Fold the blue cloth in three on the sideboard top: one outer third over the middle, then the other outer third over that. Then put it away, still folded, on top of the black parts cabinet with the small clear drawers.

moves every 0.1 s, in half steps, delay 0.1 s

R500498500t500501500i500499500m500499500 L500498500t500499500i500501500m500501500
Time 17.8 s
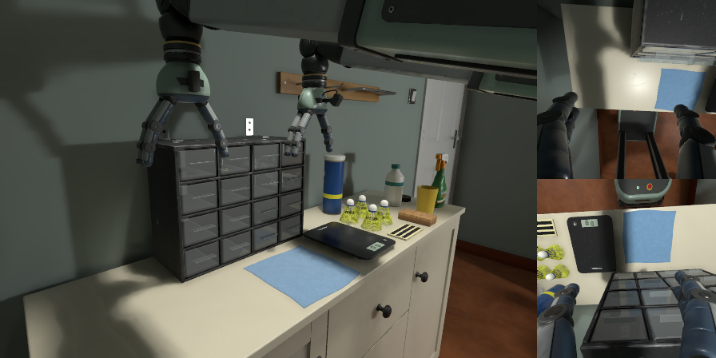C512 R527518432500600500426500433126t500425646i512574647m488574647e544463414 L464515375500600500574500567126t500575645i512426647m488426647e480460357

R503502497500502500500t500512500i500488500m500488500 L506502500500506500500t500488500i500512500m500512500
R506508492499504501500 L514510500499516501500i500512500m500512500
R512518486497510503500t500510499i500490499m500490499 L525520501497530503500t500489500i500511500m500511500
R516528482497514506500t500507499i500490499m500490499 L537532501497542506500t500493500i500511500m500511500
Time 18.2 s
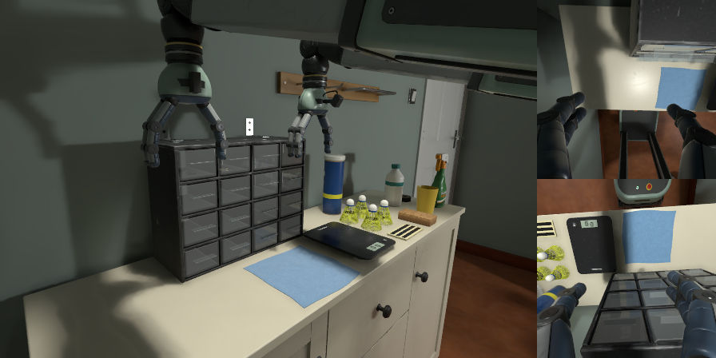C512 R527519432500600500425500434109t500436646i512562647m488562647e544463414 L465516375500600500577500564110t500564646i512437647m488437647e481461357

R518536478497516506500t500506500i500489500m500489500 L544538500497552506500t500494500i500511500m500511500
R520540475497518506500t500506500i500488500m500488500 L548542501497558506500t500495500i500511500m500511500
R522542474497518503500t500506500i500488500m500488500 L551544501498562504500t500494500i500511500m500511500
R522542474499520501500t500507500i500488500m500488500 L551544501499562501500t500493500i500511500m500511500
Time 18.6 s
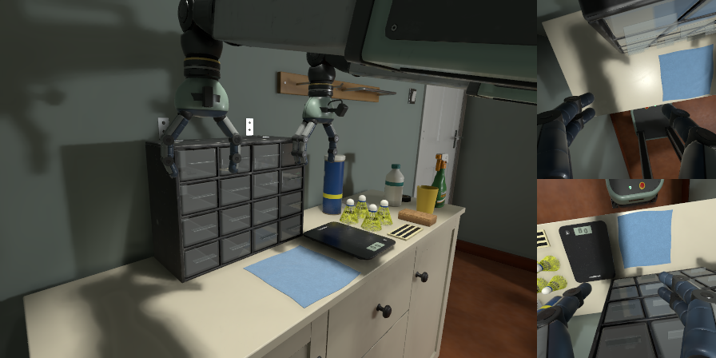C512 R530525428497600498420496440089t500444646i512550647m488550647e548468412 L471522376496600499591504541090t500557646i512450647m488450647e488465357

R522542474499520501500t500508500i500488500m500488500 L551544501500562500500t500492500i500511500m500511500
R521542472500520500500t500509500i500488500m500488500 L551544501500562500500t500491500i500512500m500512500
R521540472500518500500t500509500i500488500m500488500 L551544501500562500500t500491500i500512500m500512500
R521540472500518500500t500509500i500488500m500488500 L551544501500562500500t500491500i500512500m500512500
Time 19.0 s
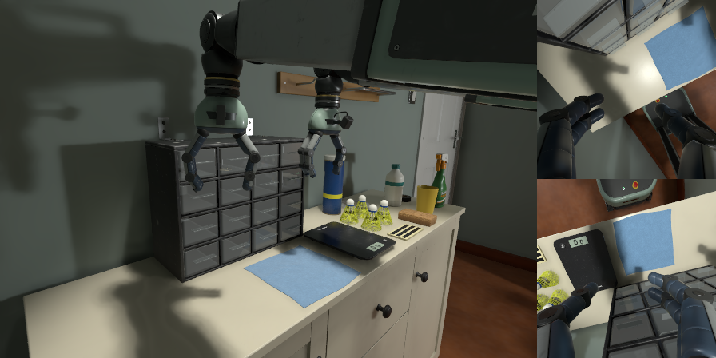C512 R533531425496600498415496448069t500452646i512537647m488537647e552474408 L478528376496600500599504513070t500549646i512461647m488461647e495472356

R522542474500518500500t500509500i500488500m500488500 L551544501500562500500t500492500i500512500m500512500
R522542474500520500500t500511500i500495500m500495500 L551544501500560500500t500489500i500506500m500506500
R522542474500520500500t500512500i500495500m500495500 L551546501500562500500t500488499i500506499m500506499
R521542472500520500500t500512500 L551544501500562500500t500488500
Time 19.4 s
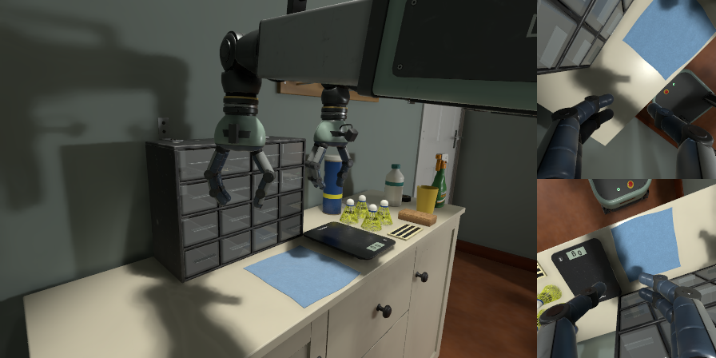C512 R536538420496600498409496458042t500465646i512524647m488524647e555479403 L487536376496600501597504476044t500536646i512475647m488475647e503478355

R521542472500520500500t500501500i500498500m500498500 L550544500500562500500t500498499
R519540474500518500500t500509498i500491498m500491498 L551544501500562500500t500491497i500509498m500509498
R522540474500518500500t500505500i500499500m500499500 L551544501500560500500t500494500i500501501m500501501
R522542474500518500500t500512497i500493498m500493498 L551546501500562500500t500496501i500499501m500499501
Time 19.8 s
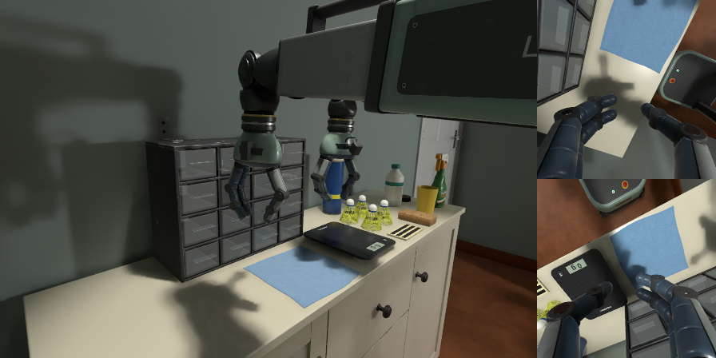C512 R540545416496600499405496468028t500474645i512519646m488519646e558485399 L495543377496600502584505446028t500526644i512481646m488481646e509484354

R521542472500520500500t500501501i500503501m500503501 L551544501500562500500t500500501i500499501m500499501
R521542472500520500500 L550544500500562500500t500499500i500499500m500499500
R519542474500520500500 L550544500500562500500i500499500m500499500
R522540474500520500500 L549544503501562499500
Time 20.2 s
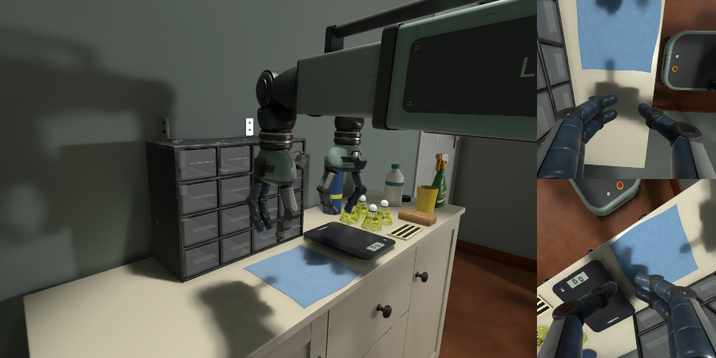C512 R543552412496600499403496478025t500478645i512520646m488520646e562491395 L502551377497600503562505421027t500523645i512479647m488479647e516490353

R522542474500518500500 L549546503499562499500
R521540472500518500500i500501500m500501500 L549546503499560499500
R519544474500518500500 L549546503500562500500
R516546474500520500500 L548550501500562500500
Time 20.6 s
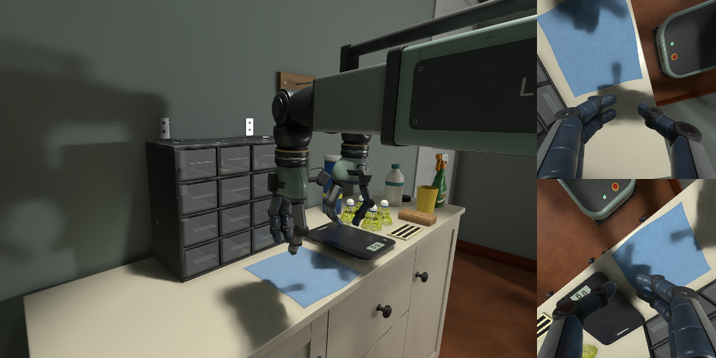C512 R546557409496600500401496486027t500477646i512521647m488521647e565496390 L509557377498600504537504407027t500523645i512479647m488479647e522496353

R511558476500520500500 L542560504501560499500
R505572479500518500500 L534574507500554500500
R498576483500514500500 L525576509500546500500
R493572487500512500500 L517572509500538500500
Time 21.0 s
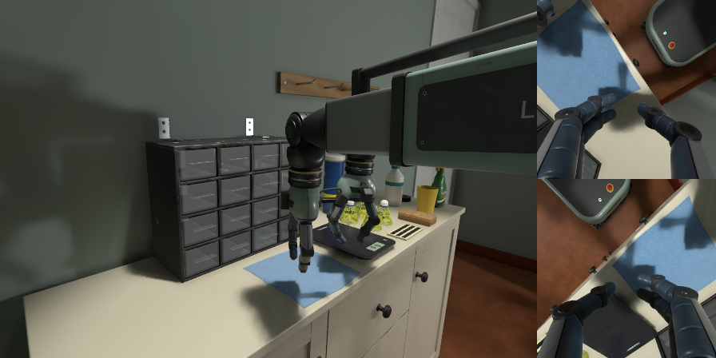C512 R548568405496600500400496498027t500477646i512522647m488522647e567503387 L516568378500600504502504400027t500523645i512479647m488478647e526503353

R493552493 L511552506500526500500
R496530496 L506530503501516499500
R497512497
hold
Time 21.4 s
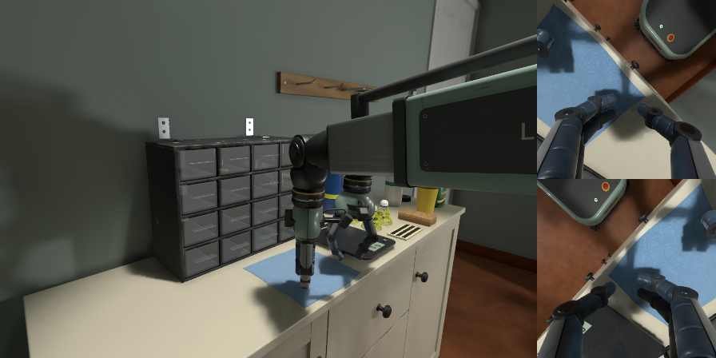C512 R547576404496600500400496502027t500477646i512522647m488522647e566510385 L518576379501600504488504401027t500523645i512479647m488478647e528510354

L500500500500500500500
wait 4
R500496500
hold
hold
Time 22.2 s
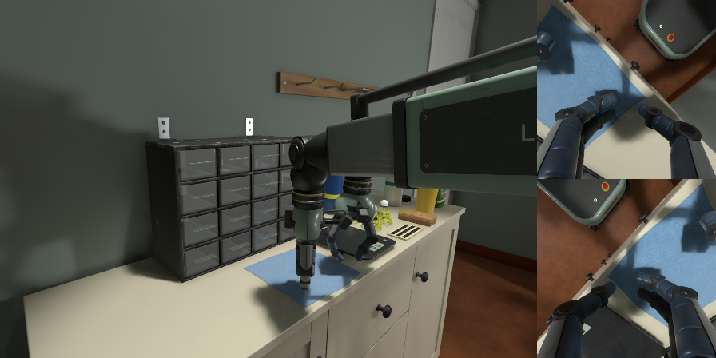C512 R547576403496600500400496502027t500477646i512522647m488522647e566511385 L518576379501600504487504401027t500523645i512479647m488478647e528511354

hold
hold
R500510500 L499510499
R501528499 L499526499
R501542499 L497538500
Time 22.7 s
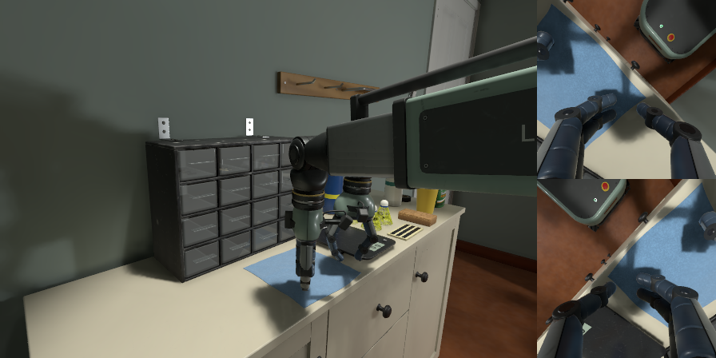C512 R547576403496600500400496502027t500477646i512522647m488522647e566511385 L518577379501600504487504401027t500523645i512479647m488478647e528511354

R501546499 L499542501
R500540500 L499536501
R500528500 L500526500
R500518500 L500516500
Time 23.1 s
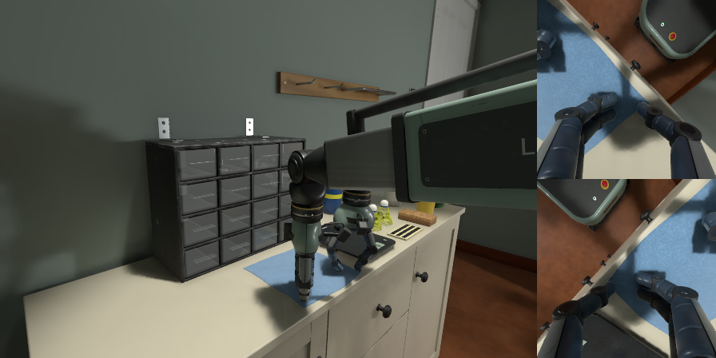C512 R547583403496600500400496502027t500477646i512522647m488522647e566516385 L518583379501600504487504401027t500523645i512479647m488478647e527516354

R500512500t500502500i500498500m500498500 L500510500i500501500m500501500
R499510499t500503499i500498499m500498499 Lt500498500i500502500m500502500
R494510500499500501500t500506499i500496499m500496499 L501504504t500495499i500504499m500504499
R490506498t500508498i500495499m500495499 L501502507t500496500i500505500m500505500
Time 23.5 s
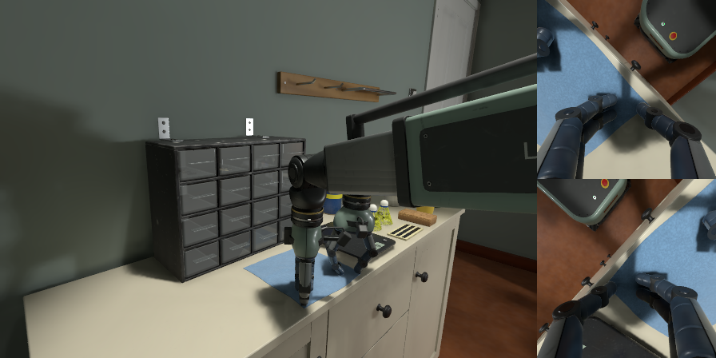C512 R547585403496600501400496502024t500479645i512520646m488520646e566518385 L518584379501600504487504401025t500522645i512480647m488480647e527518354

R489504500499500501500t500508498i500494499m500494499 L501502510t500496501i500505500m500505500
R487504501i500495499m500495499 L500500511t500497501i500504500m500504500
R489504500t500504499i500496499m500496499 L500502511t500497501i500505500m500505500
R489504500i500497499m500497499 L500502511t500496500i500505500m500505500
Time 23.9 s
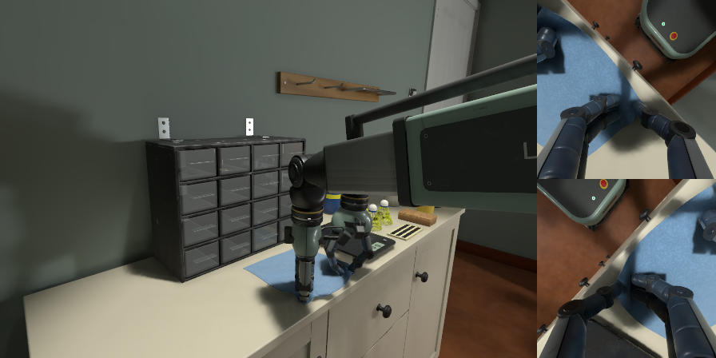C512 R545585403496600500400496502009t500488642i512514645m488514645e565518386 L518584380501600504487504401015t500516645i512485646m488485646e528518355

R489504500t500502500i500498500m500498500 L501502510t500496500i500505500m500505500
R489504500i500498500m500498500 L501502510t500496500i500505500m500505500
R489504500t500501500 L501502510t500496500i500505500m500505500
R490504501t500501501 L501504510t500496501i500505500m500505500
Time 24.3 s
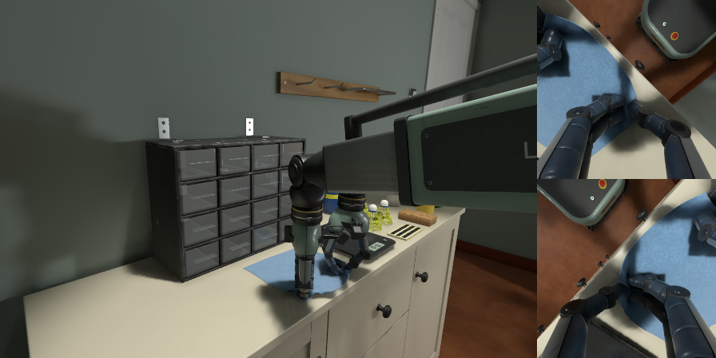C512 R544585403496600500400496502003t500491642i512510644m488510644e564518386 L518585382501600504487504401005t500512645i512490647m488490647e528518357

Ri500500501m500500501 Lt500497501i500505500m500505500
Rt500501501i500500501m500500501 Lt500497501i500505500m500505500
R497506500i500499501m500499501 L500506503t500496500i500505500m500506500
Rt500501500 Lt500498499i500502499m500503499
Rt500501500i500499500m500499500 Lt500493497i500506497m500506497
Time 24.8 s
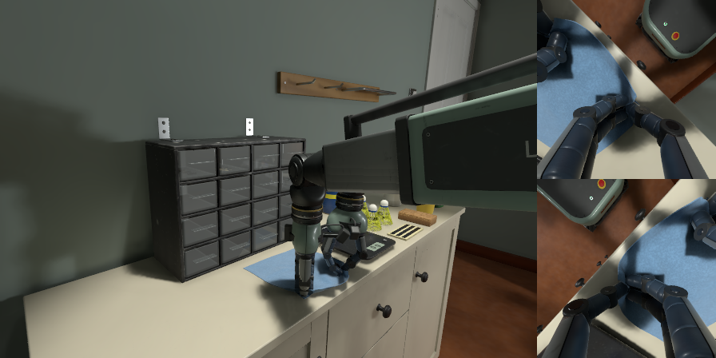C512 R543585403495600500400495502000t500493642i512507644m488507644e563519386 L518584383500600504487504401000t500508646i512495648m488495648e528518358

Rt500501500 L500508500t500490496i500508496m500508496
Lt500489495i500509496m500509496
hold
Lt500490496
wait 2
R503490500496502504500 L501492499502494496500
R506474497493506507500 L504478496506488492500
R509456497488514511500 L506460492509480486500
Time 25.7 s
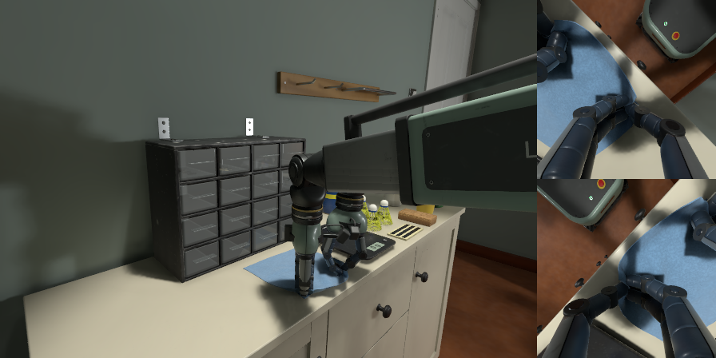C512 R543585403495600500400495502000t500494642i512507644m488507644e563518386 L518584383501600505488505401000t500507646i512495647m488495647e528518358

R514442495485524514500t500501500i500499500m500499500 L509446486512470483500
R516440493481538515500 L512442483513458479500
R520444492478550515500t500502500 L515448481512448478500
R517454492480550511500i500498500m500498500 L513458482508448479500
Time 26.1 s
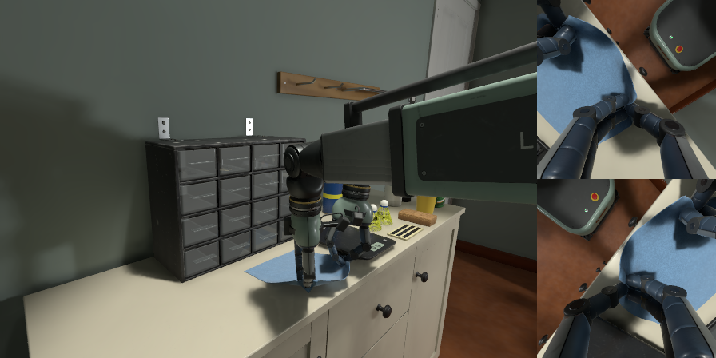C512 R544578403488599494401489513000t500494642i512507644m488507644e568513388 L520578381507599510502510401000t500507646i512495647m488495647e526513353

R513466493483542508500 L510468485506458483500
R509478495490526504500 L507480490503472489500
R504490499494514503500t500503499i500497499m500497499
hold
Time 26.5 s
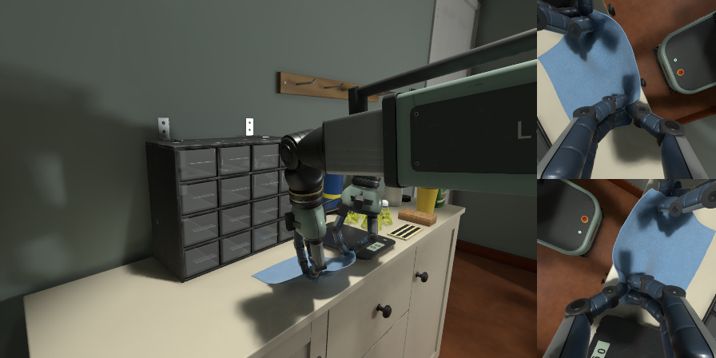C512 R547572401481597488408486537000t500494643i512507645m488507645e574509389 L522572379514598517527513405000t500507646i512495647m488495647e525509347

R500498500
hold
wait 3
R497500500496504496500 L499500501496498496500
R496502501490508490500 L496502501490494493500
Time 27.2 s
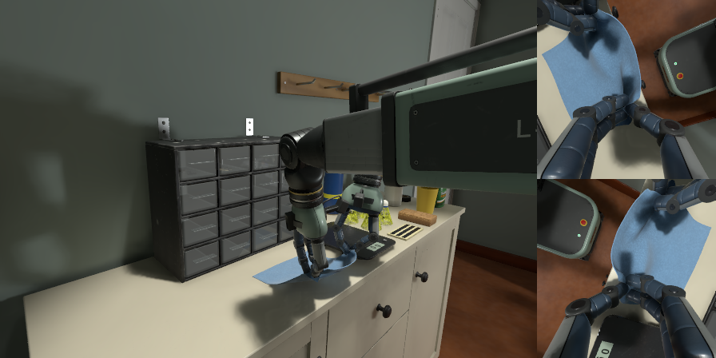C512 R547572401480597488409486539000t500494643i512507645m488507645e574509389 L522572379514597518530513405000t500507646i512495647m488495647e525509346

R490506504483514483500 L491506503485488487500
R483510508479516478500 L486510505479484484500
R475520518481514480500 L478520515481486483500
R470528526486510485500 L471528525485490487500
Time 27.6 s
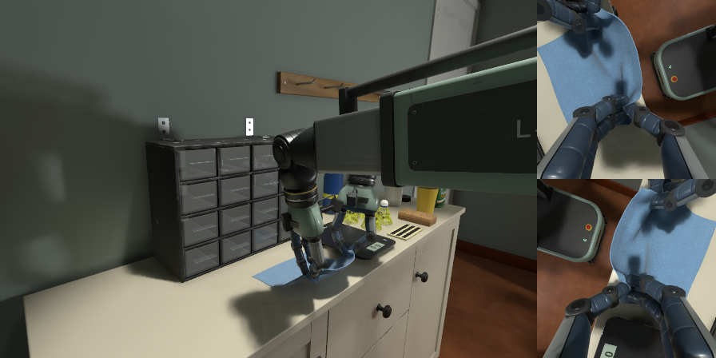C512 R546573402486597482411495545000t500494643i512507645m488507645e570509393 L521573379519597512535505406000t500507646i512495647m488495647e521509350

R472536529497504497500 L472536526497496497500
R477540525507502507500 L477540522507498507500
R483538517514500512500 L483538517514500515500
R487532512517500515500 L487534512517500515500
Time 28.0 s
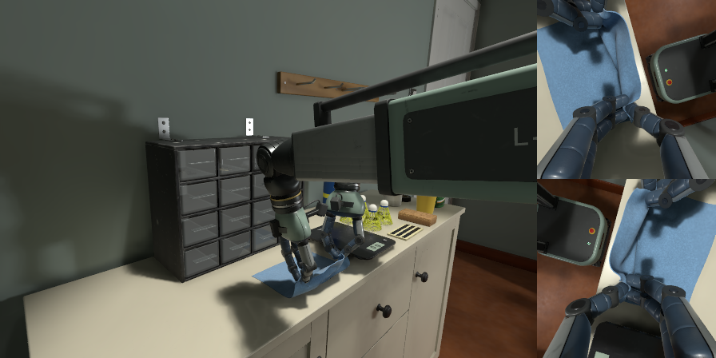C512 R542578405490597478413502549000t500494643i512507645m488507645e564514400 L517578383522597508539499408000t500507646i512495647m488495647e516514356

R493522507t500500501i500499500m500499500 Lt500495497i500504497m500505497
Rt500494502i500504501m500504501 Lt500502499i500496499m500497499
Rt500491503i500507502m500507502 L499504501503500503500t500508500i500491500m500491500
Rt500491502 Lt500509500i500490500m500491499
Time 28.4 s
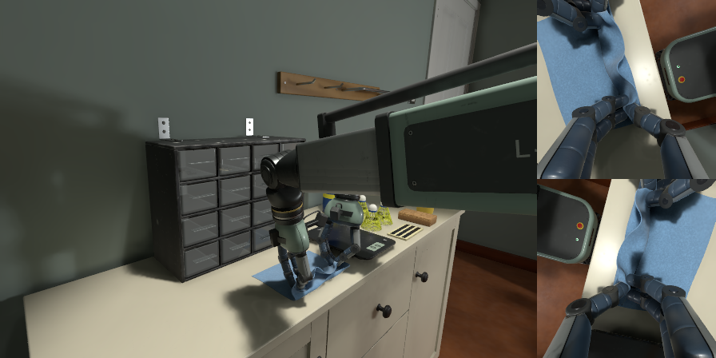C512 R540582407484598485413493548000t500493644i512508645m488508645e565517397 L516582384517597515538508408000t500507645i512494646m488494647e517517354

Lm500493500
Rt500498500i500502500m500502500 Lt500503500i500497500
hold
R500498503501500501500t500495500i500506500m500506500 L500498500501500501500t500506500i500494500m500493500
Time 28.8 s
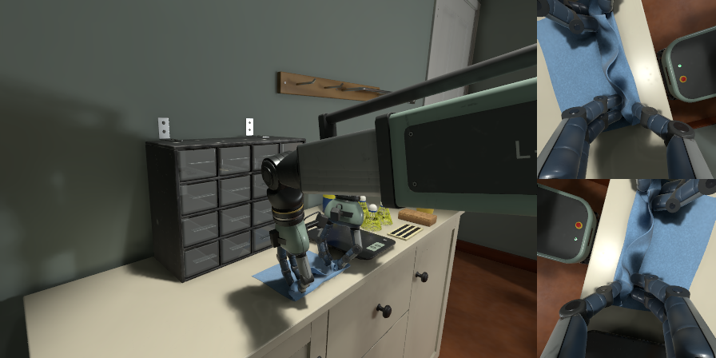C512 R540582407484598485413493548012t500485646i512513647m488513647e566517397 L515582385516598515538508408013t500516645i512486646m488486646e518518354

R501498513504500504500t500493500i500508500m500508500 L489498500503500503500t500507500i500493500m500493500
R501498527507500507500 L475498499506500506500
R502498540508500509500 L459498500510500507500
R502498548512500510500 L450496500512500510500
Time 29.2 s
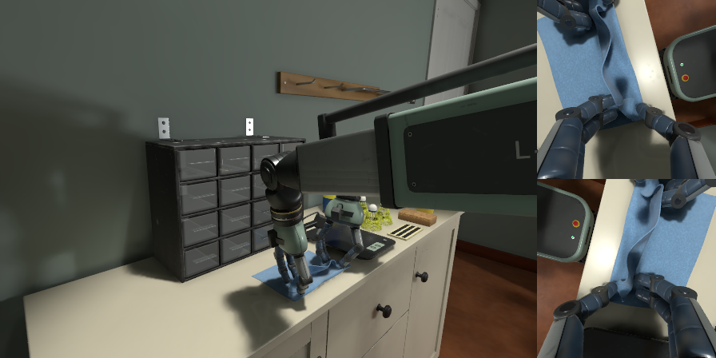C512 R540582409481597487413490548026t500478646i512521647m488521647e566517398 L513582385514598517538511408026t500522645i512479646m488479646e517518353

R501496551512494510500 L449496501514506512500
R500494547512486510500 L453494503511514512500
R495490535511468506500 L464490506508532512500
R491486522511448503500 L477486511503550511500
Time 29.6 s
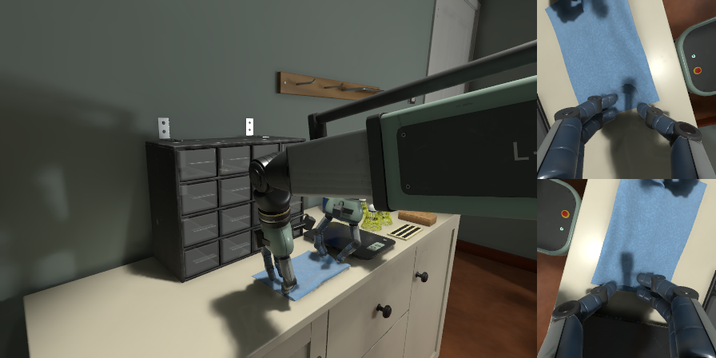C512 R540582417477597492412482544027t500478646i512522647m488522647e569517402 L506582385510597523534518408027t500523645i512479646m488479646e513518350

R485480514513426499500 L487480515500572511500
R481476509514410498500 L490476518498588513500
R479474509514400498500 L492474521497598514500
R477474508513394496500 L491474522497604514500
